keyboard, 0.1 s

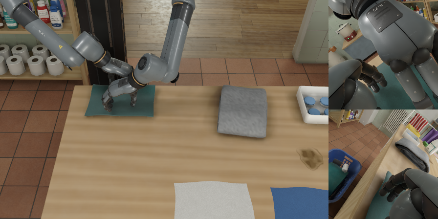R -144 911 1018, 2 100 0, 100 -2 -6, 60, tips 17 9 124, 27 85 125, 6 85 125, -16 85 121. L -146 909 926, -3 100 7, 100 3 -3, 60, tips 17 -9 124, 27 -85 125, 6 -85 124, -16 -85 121. Camera 1803, 0 71 70, 100 0 0

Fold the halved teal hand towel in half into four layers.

R> f1 x1 L> a1 f1 x1
